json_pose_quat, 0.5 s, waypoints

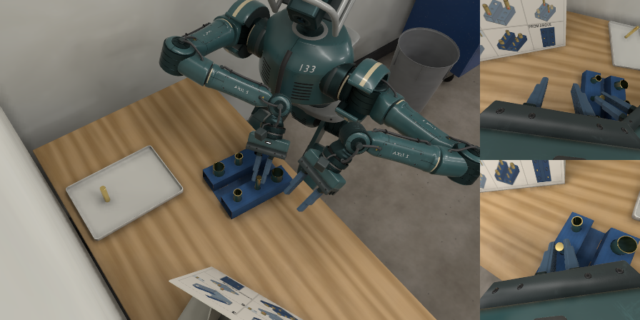R 391 114 92, 64 23 -74, 35 -94 1, 15. L 427 248 173, 64 -23 -74, -34 -94 0, 46. Base. Camera 959 443 1099, -47 -33 -82, -62 78 4
{"right": {"position": [0.391, 0.114, 0.092], "rotation": [0.058, -0.917, -0.168, -0.357], "gripper": 0.015}, "left": {"position": [0.427, 0.248, 0.173], "rotation": [0.061, 0.918, -0.161, 0.357], "gripper": 0.046}, "base": [0.000, 0.000, 0.000]}

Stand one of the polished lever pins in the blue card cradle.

{"right": {"position": [0.390, 0.114, 0.080], "gripper": 0.009}, "left": {"rotation": [0.061, 0.919, -0.161, 0.356]}}
